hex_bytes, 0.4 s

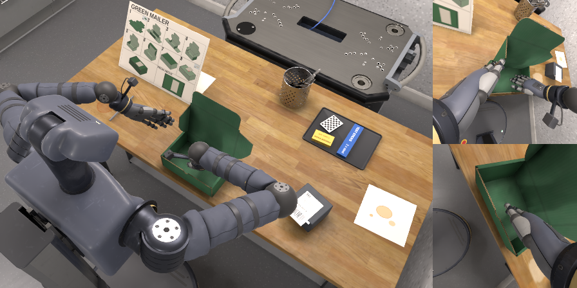R -64 1249 654, -3 90 -44, 8 44 89, 24, tips 56 104 75, 26 142 99, 6 143 112, -18 145 97, -40 123 85. L -197 1101 773, 53 45 -72, -44 -57 -69, 30, tips 55 -104 74, 27 -144 97, 5 -153 102, -17 -145 97, -40 -123 85. Base. Camera 2063, 0 83 55, 100 0 0

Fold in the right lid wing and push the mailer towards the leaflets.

64D5A157479E988864B3E8008008008008008007E287978980080080080080080067A8F08FB76E270A51B06800800800800800800800800800800800800800800800800800800
